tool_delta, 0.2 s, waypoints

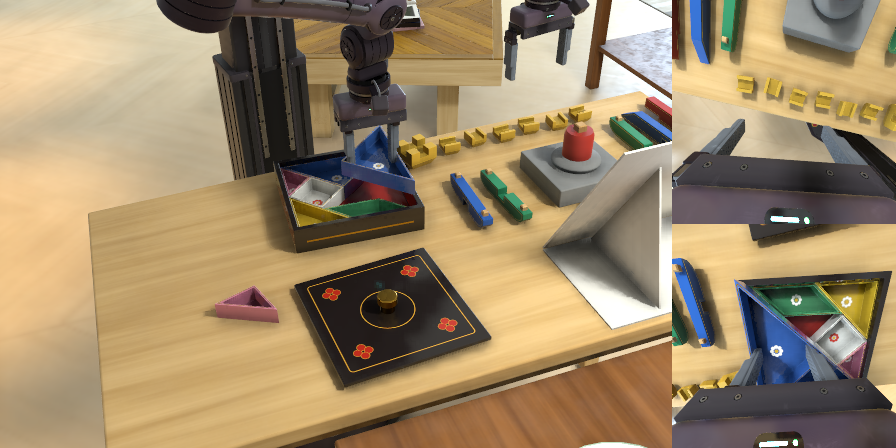R 15 685 1099, 0 100 0, -97 0 -25, 61. L 341 654 1350, 0 100 0, -90 0 -44, 110. Base. Camera 1557, -4 60 80, 100 7 0

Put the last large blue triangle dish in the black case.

R496492514500500503504 L500501500 B500500500
